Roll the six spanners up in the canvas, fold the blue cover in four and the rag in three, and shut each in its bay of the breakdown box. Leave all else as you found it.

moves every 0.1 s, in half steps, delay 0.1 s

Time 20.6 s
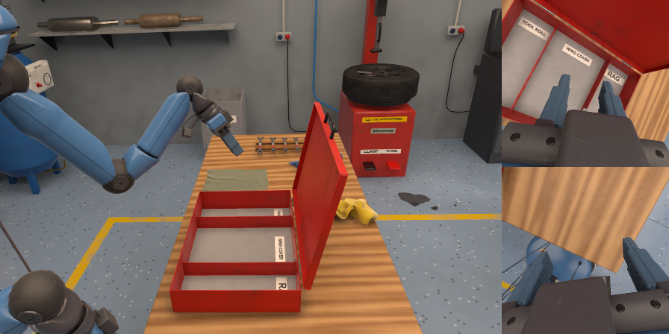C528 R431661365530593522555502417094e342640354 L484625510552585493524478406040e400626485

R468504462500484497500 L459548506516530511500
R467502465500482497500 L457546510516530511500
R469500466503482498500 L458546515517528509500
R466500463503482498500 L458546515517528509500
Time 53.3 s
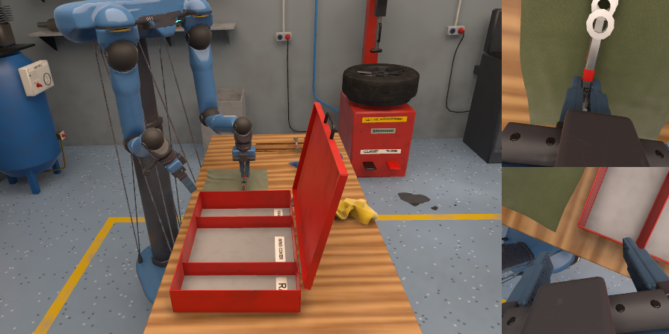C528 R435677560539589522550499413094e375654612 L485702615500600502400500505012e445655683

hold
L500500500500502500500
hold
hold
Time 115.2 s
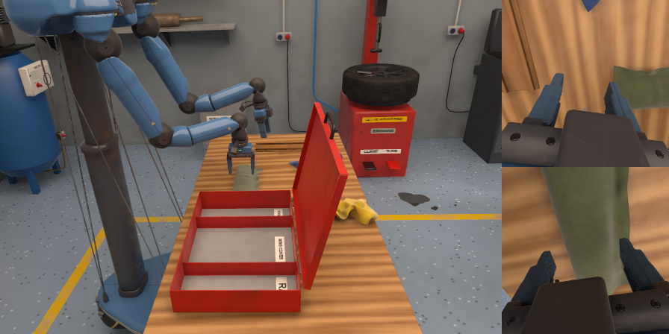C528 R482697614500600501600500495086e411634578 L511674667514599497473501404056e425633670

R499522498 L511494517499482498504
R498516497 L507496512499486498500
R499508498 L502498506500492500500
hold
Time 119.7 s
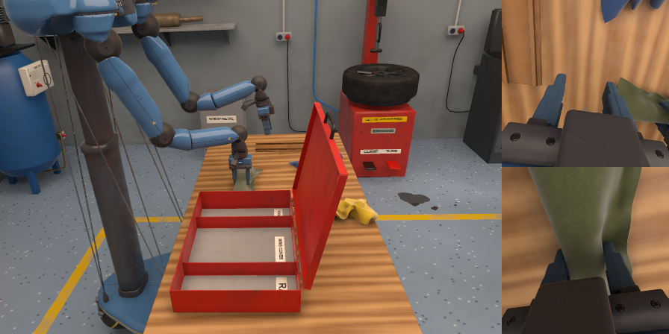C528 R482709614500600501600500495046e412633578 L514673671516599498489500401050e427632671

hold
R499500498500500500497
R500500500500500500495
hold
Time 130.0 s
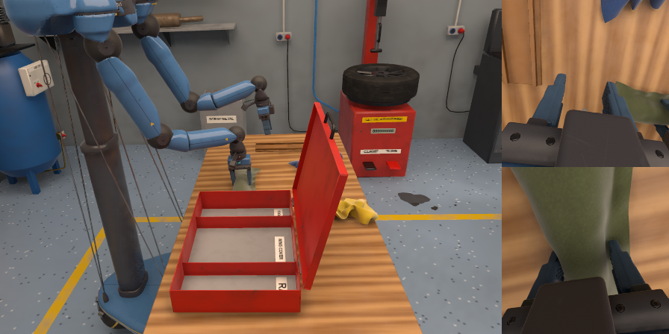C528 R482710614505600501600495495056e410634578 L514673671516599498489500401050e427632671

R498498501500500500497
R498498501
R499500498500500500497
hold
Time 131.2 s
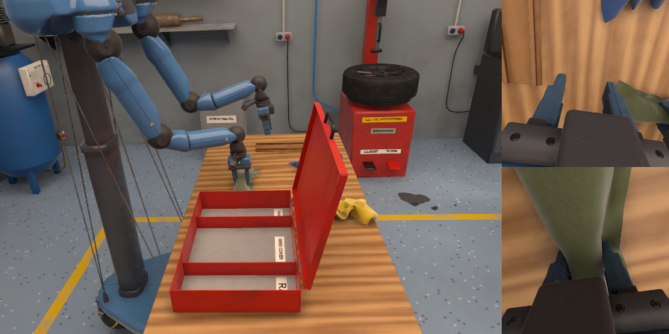C528 R482709614505600501600495495042e410634578 L514673671516599498489500401050e427632671

hold
R499500498500500500497
hold
R500500500500500500497
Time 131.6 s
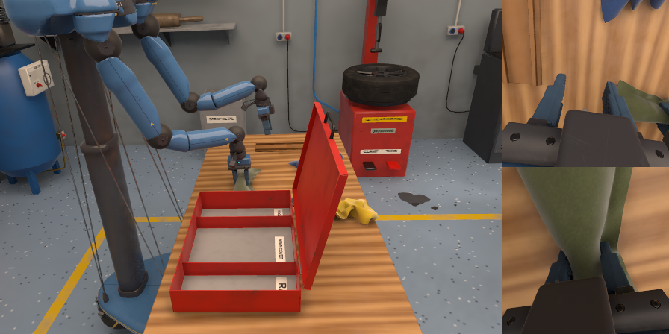C528 R482709614505600501600495496038e409634578 L514673671516599498489500401050e427632671

hold
R500500500500500500497
hold
hold
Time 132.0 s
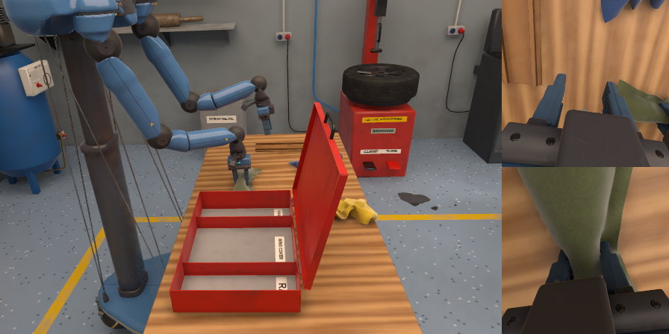C528 R482709614505600501600495496038e409634578 L514673671516599498489500401050e427632671

hold
R500500500500500500497
hold
hold
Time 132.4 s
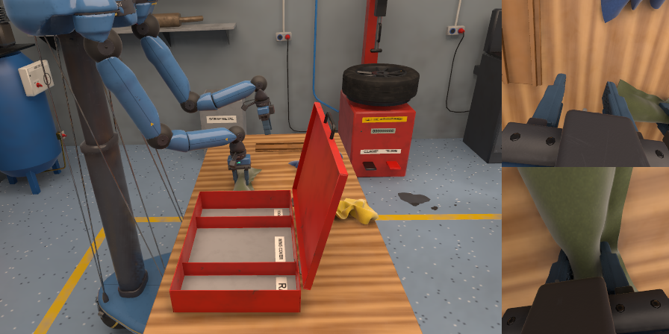C528 R482709614505600501600495496038e410634578 L514673671516599498489500401050e427632671

hold
hold
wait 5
R500494500498500501496
R500486500
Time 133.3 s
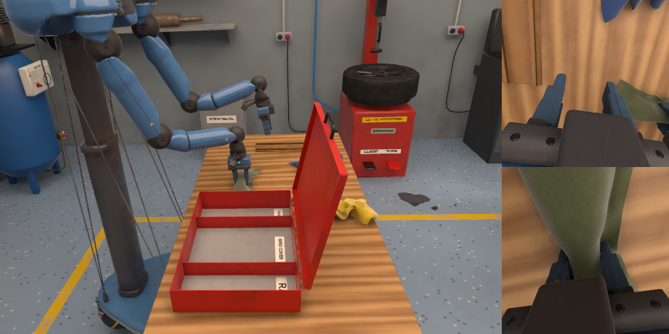C528 R482709614505600501600495496038e410634578 L514673671516599498489500401050e427632671

R500476500
R500466500501500502500
R497458500
R497450500500500503500
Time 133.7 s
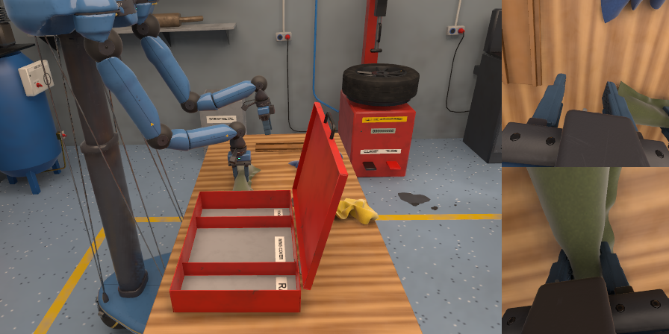C528 R482703614504600501600496496037e409635577 L514673671516599498489500401050e427632671

R497448500
R500450500500500503500
R498452501
R498452501500500503500
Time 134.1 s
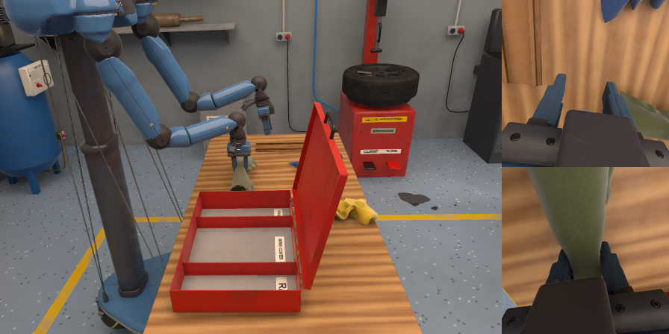C528 R482693614502600501600498496037e409635577 L514673671516599498489500401050e427632671

R497460500
R497466500501500502500
R498472501501500502500
R500478503
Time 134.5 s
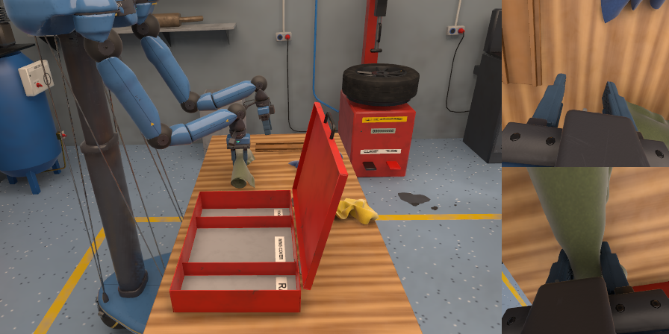C528 R481685614500600501600500496037e410634578 L514673671516599498489500401050e427632671

hold
hold
hold
R498496501
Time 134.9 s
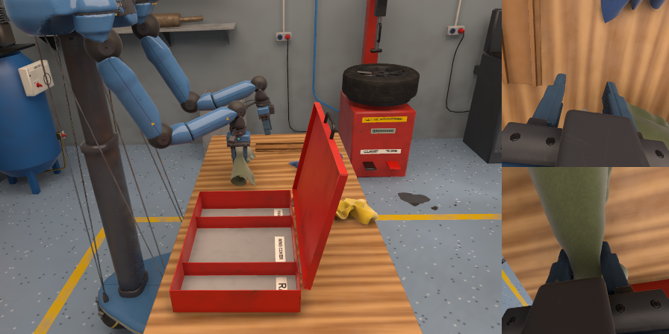C528 R481683615500600501600500496037e410634578 L514673671516599498489500401050e427632671

hold
hold
hold
hold
hold
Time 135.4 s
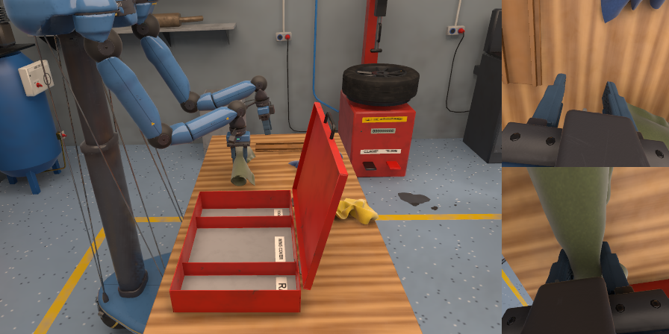C528 R481683615500600501600500496037e410634578 L514673671516599498489500401050e427632671

hold
hold
hold
hold
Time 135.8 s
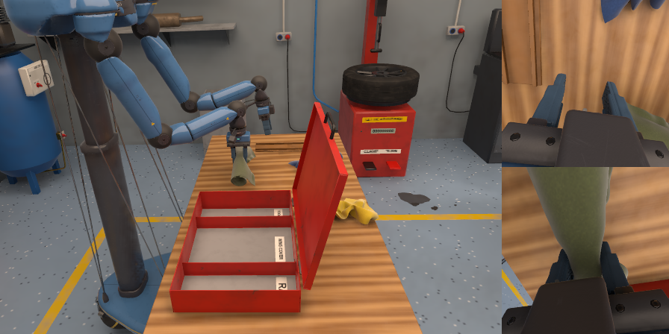C528 R481683615500600501600500496037e410634578 L514673671516599498489500401050e427632671

hold
hold
hold
hold
hold
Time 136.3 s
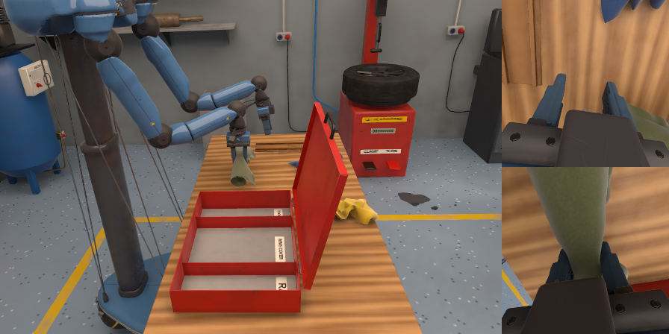C528 R481683615500600501600500496037e410634578 L514673671516599498489500401050e427632671

hold
hold
hold
hold
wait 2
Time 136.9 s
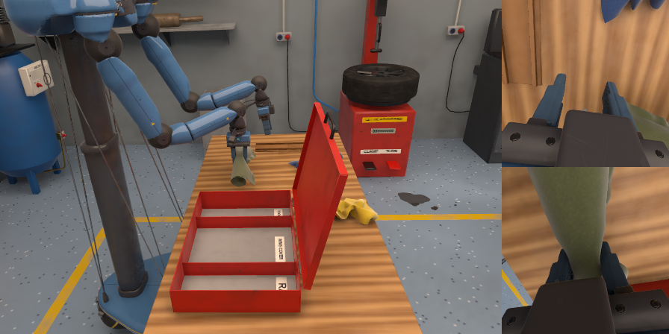C528 R481683615500600501600500496037e410634578 L514673671516599498489500401050e427632671

hold
hold
hold
hold
hold
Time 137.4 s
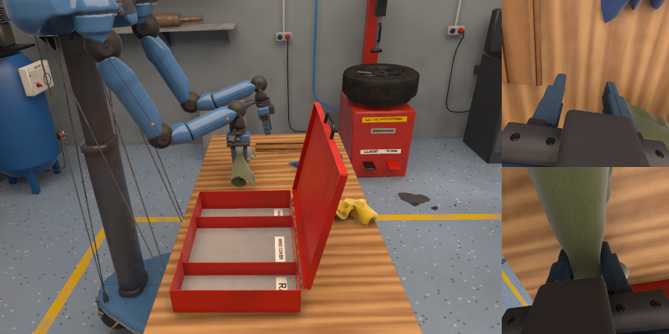C528 R481683615500600501600500496037e410634578 L514673671516599498489500401050e427632671

hold
hold
hold
hold
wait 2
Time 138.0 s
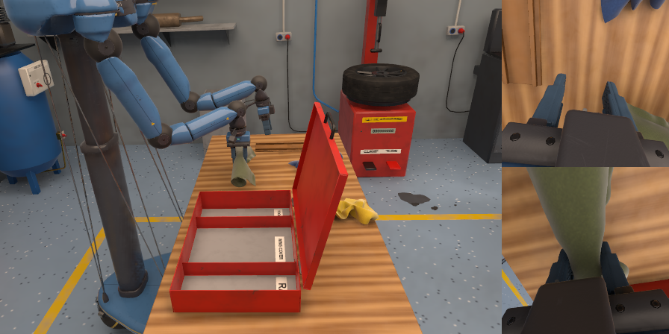C528 R481683615500600501600500496037e410634578 L514673671516599498489500401050e427632671

hold
hold
hold
R500492497500504500500
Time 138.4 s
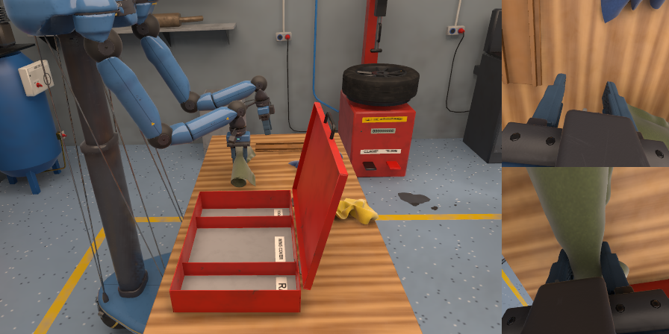C528 R481683615500600501600500496037e410634578 L514673671516599498489500401050e427632671

R501488494500508500500
R500482490500512500500
R498480484500516500500
R497480477500520500500
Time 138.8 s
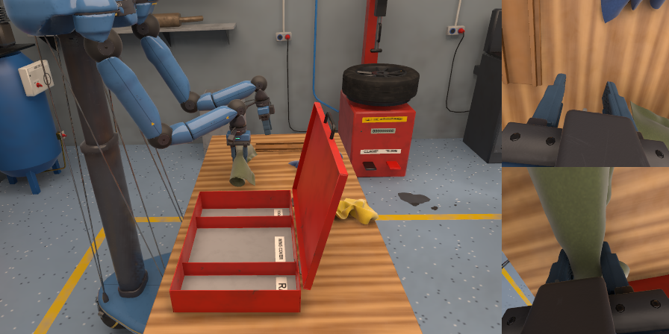C528 R481681613500600501600500490037e410634578 L514673671516599498489500401050e427632671

R498482471500522500500
R500484467500524500500
R500486464500526500500
R499488463500526500500
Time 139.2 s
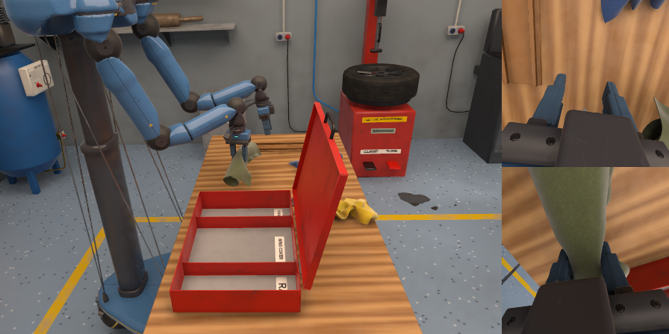C528 R481678607500600501596500473037e409635575 L514673671516599498489500401050e427632671

R501492462500524500500
R500494464500524500500
R499494466498526501500
R499494466498526501500
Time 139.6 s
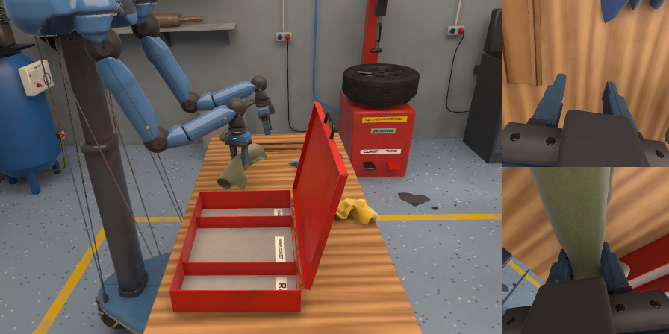C528 R482676599500600501589500455037e408636572 L514673671516599498489500401050e427632671

R499494466500524500500
R500494464500526500500
R500496464500526500500
R502496463499524498500
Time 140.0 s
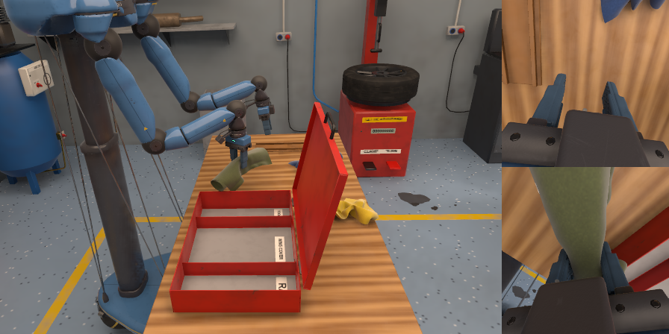C528 R482676590500600501577501436037e407636569 L514673671516599498489500401050e427632671

R503498465499524498500
R501498466500526500500
R500498464500526500500
R500498464500524500500
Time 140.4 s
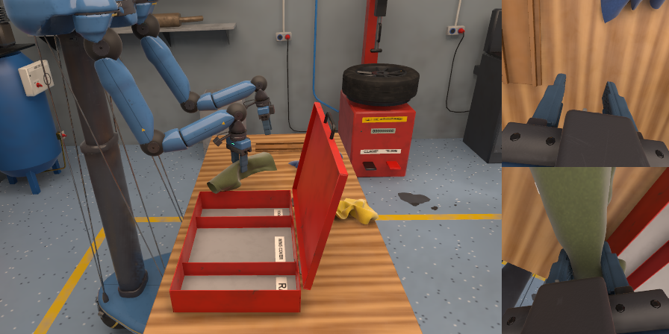C528 R482676583501600501565500424037e406637568 L514673671516599498489500401050e427632671

R500498464500524500500
R500500464500526500500
R503502465500526500500
R503502465497526500500
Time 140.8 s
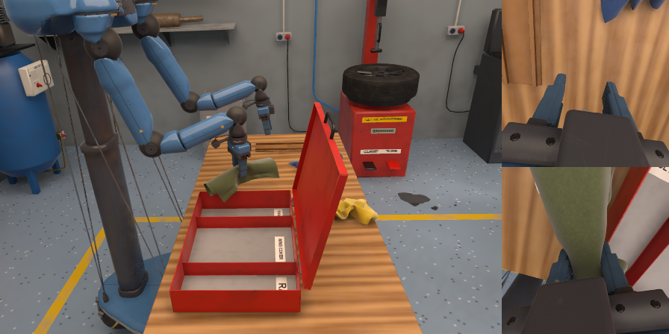C528 R483676575501600501548501412037e405637565 L514673671516599498489500401050e427632671

R503502465497524500500
R500504464500524500500
R500502464500526500500
R501502466500526500500
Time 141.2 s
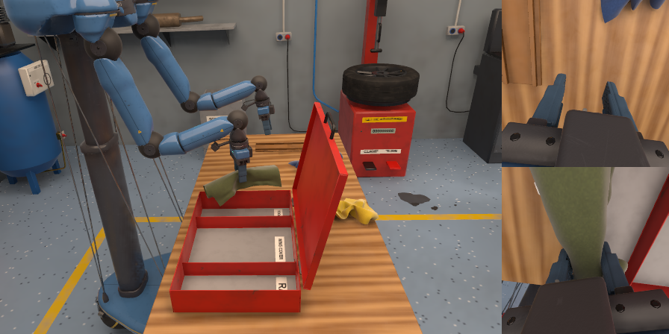C528 R483678566501600500528500404037e405637563 L514673671516599498489500401050e427632671

R504500466500524500500
R504500466500524500500
R502502470499522498500
R500502474499518498500
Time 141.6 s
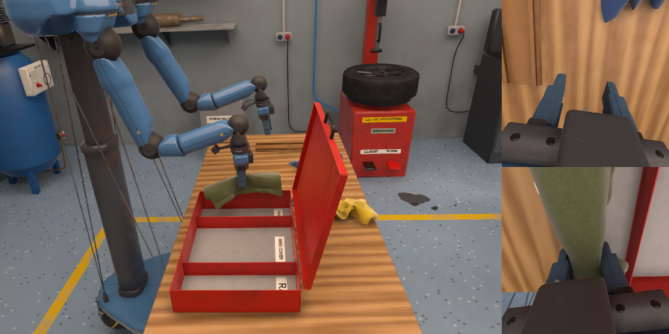C528 R484679558501600501509500400037e406637561 L514673671516599498489500401050e427632671

R500498480500514500500
R502496486500510500500
R500498490500506500500
R501498494500504500500
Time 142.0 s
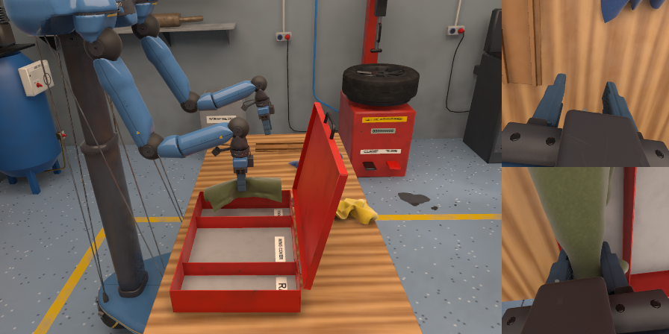C528 R485679554501600500499500400037e406637560 L514673671516599498489500401050e427632671

hold
hold
hold
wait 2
R496496501
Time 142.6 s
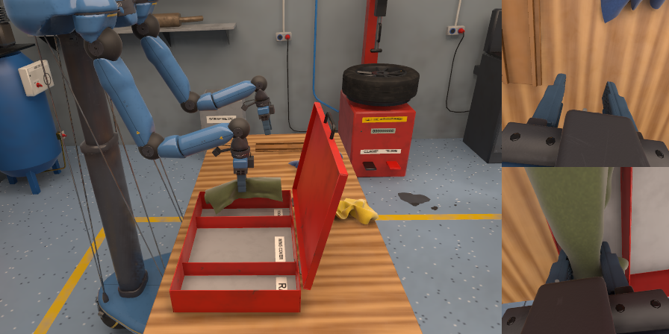C528 R485679553501600500498500400037e407637560 L514673671516599498489500401050e427632671

hold
hold
hold
hold
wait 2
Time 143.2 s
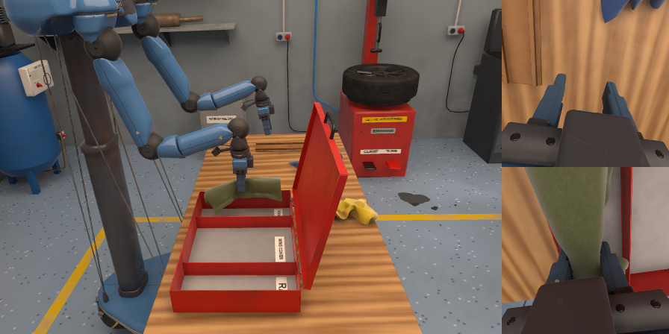C528 R484679553501600500498500400037e406637560 L514673671516599498489500401050e427632671

hold
hold
hold
hold
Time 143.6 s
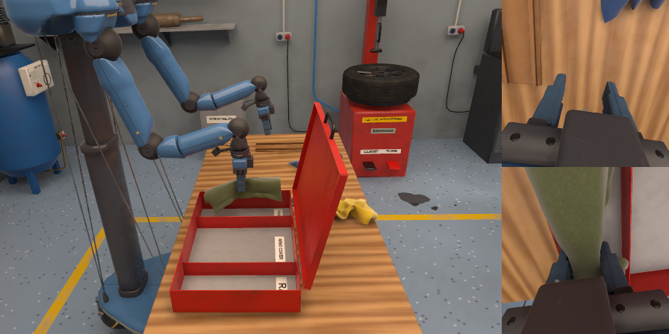C528 R484679553501600500498500400037e406637560 L514673671516599498489500401050e427632671

hold
hold
hold
hold
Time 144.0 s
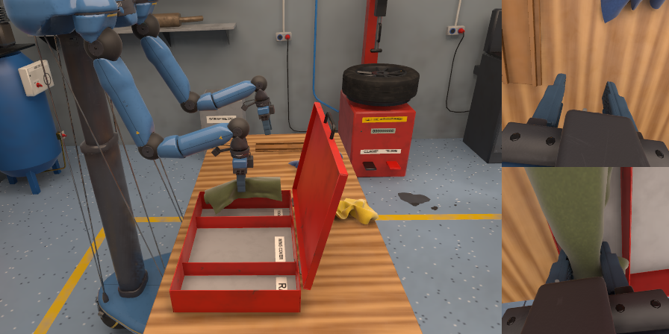C528 R484679553501600500498500400037e406637560 L514673671516599498489500401050e427632671

hold
hold
hold
hold
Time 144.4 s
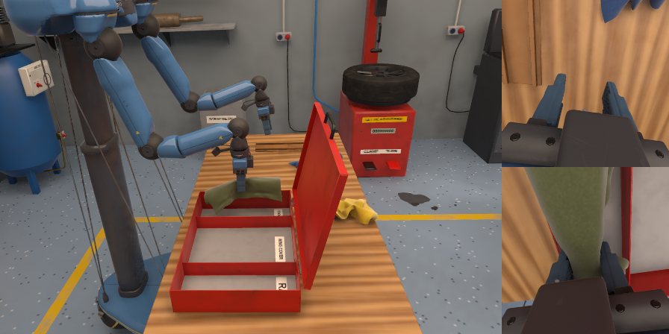C528 R484679553501600500498500400037e406637560 L514673671516599498489500401050e427632671

hold
hold
hold
hold
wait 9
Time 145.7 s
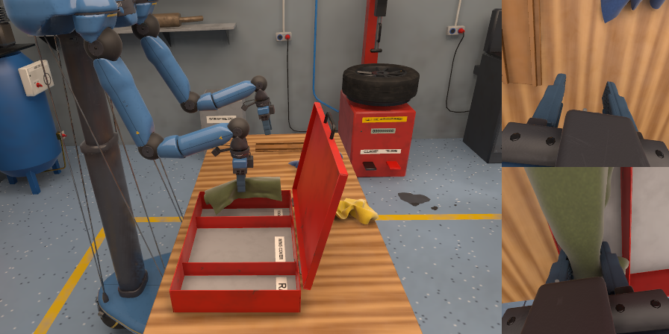C528 R484679553501600500498500400037e406637560 L514673671516599498489500401050e427632671

hold
hold
hold
hold
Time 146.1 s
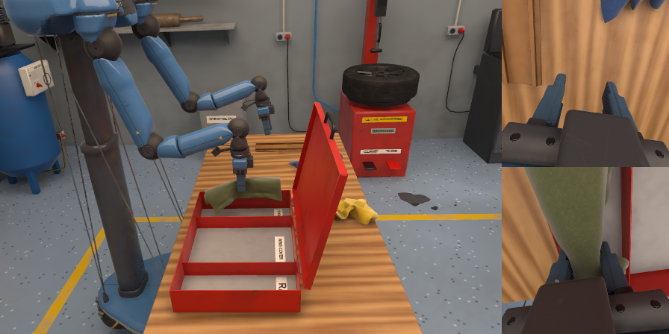C528 R484679553501600500498500400037e406637560 L514673671516599498489500401050e427632671

hold
hold
hold
hold
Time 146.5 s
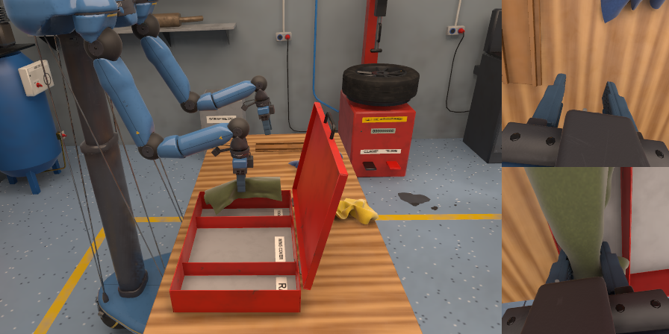C528 R484679553501600500498500400037e406637560 L514673671516599498489500401050e427632671

hold
hold
hold
hold
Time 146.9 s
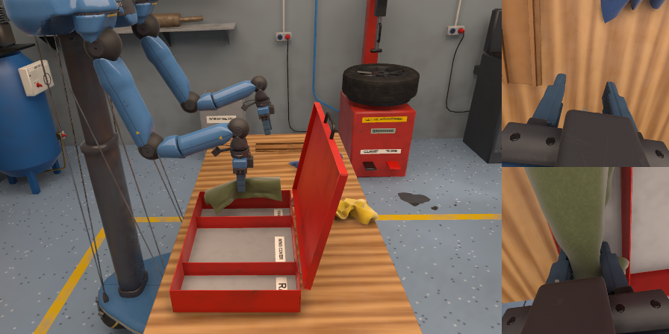C528 R484679553501600500498500400037e406637560 L514673671516599498489500401050e427632671

hold
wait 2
R501498502504500499500
R502498503513500500500
R502502503520500500500
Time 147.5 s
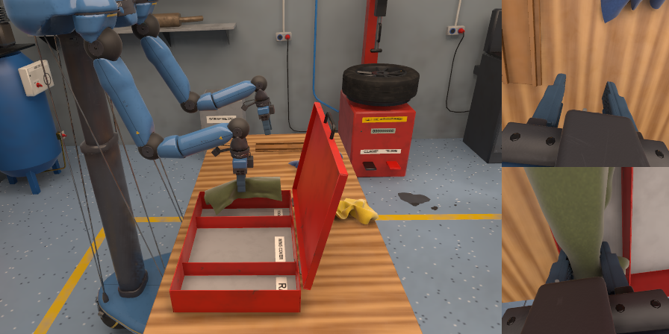C528 R485679554501600503498503400037e407637560 L514673671516599498489500401050e427632671

R501506504523500497500
R501512504526500498500
R502516506529500498500
R502518506530500499500
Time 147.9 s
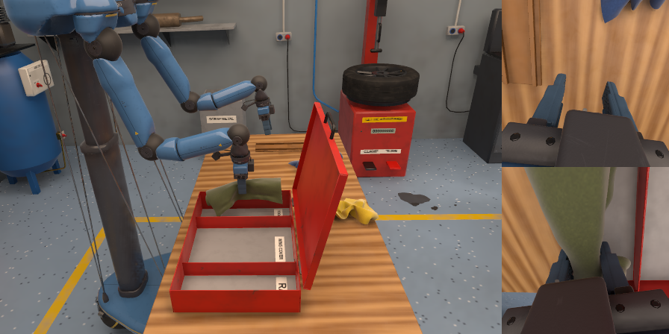C528 R485682555502597522498522403037e407636557 L514673671516599498489500401050e427632671

R502520506532500498500
R501524504534500499496
R498534504534500499500
R498542504529500498500
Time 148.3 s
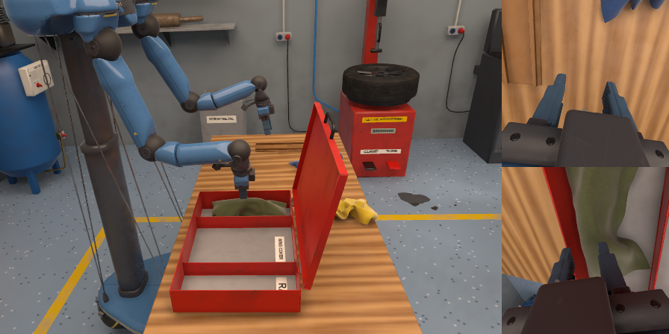C528 R486687556502590543498543410034e408636554 L514673671516599498489500401050e427632671

R500544503520500500496
R501540502510500500496
R501532502
R498524501500500500496
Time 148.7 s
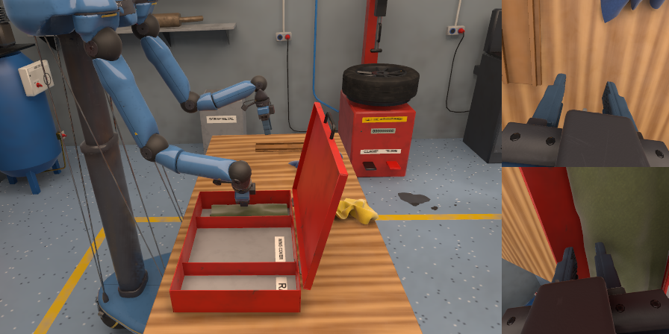C528 R486696556502582558499558418027e411634551 L514673671516599498489500401050e427632671

R498518501
R500510500499502498496
hold
R500500500500500500496
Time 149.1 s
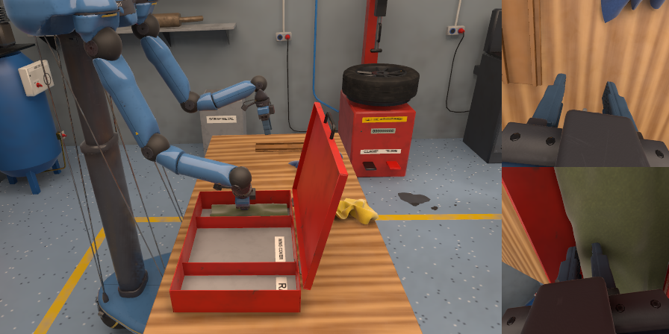C528 R486700557503582558498558418019e412634551 L514673671516599498489500401050e427632671

hold
R498498501500500500496
hold
R500500500500500500497
